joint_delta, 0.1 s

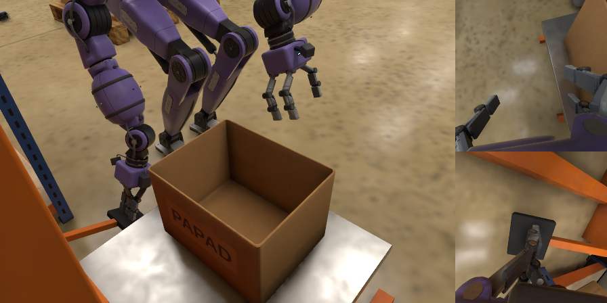R joints 19 20 -6 55 -19 -39 33, 180 -434 76, 0 -43 -90, 0 -90 43, 0. L joints 70 30 -63 103 11 -87 -100, 533 -49 396, 42 0 -91, 0 -100 0, 128. Torso joints 160. Camera 945 -707 873, -57 53 -62, 72 69 -7

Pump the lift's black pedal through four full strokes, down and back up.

R464506496585522455481500 L501500500502500497500500 T499
